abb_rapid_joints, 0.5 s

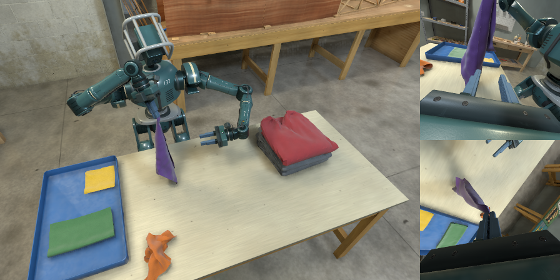R joints 115 26 -67 94 -84 101 -69, 452 -52 1260, 41 22 -88, 52 74 43, 2. L joints 69 59 -77 90 -17 71 -93, 444 154 1039, -19 -97 -14, -98 19 0, 40. Torso joints 384. Base. Camera 1324 -111 1938, -67 23 -70, 33 94 0
T_ROB_R: MoveAbsJ [114.6,25.7,-66.5,94.0,-84.0,101.4,-69.1], vmax, fine, tool0;
T_ROB_R: g_MoveTo 2.4;
T_ROB_L: MoveAbsJ [68.7,59.4,-76.9,89.6,-17.1,71.2,-92.9], vmax, fine, tool0;
T_ROB_L: g_MoveTo 40.3;
Set_torso [383.5];
Set_base [0.0,0.0,0.0];

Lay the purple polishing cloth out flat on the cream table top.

T_ROB_R: g_MoveTo 0.0;
T_ROB_L: MoveAbsJ [65.7,65.0,-77.4,109.5,-16.5,44.5,-83.6], vmax, fine, tool0;
T_ROB_L: g_MoveTo 36.3;
Set_base [-0.1,0.1,0.0];
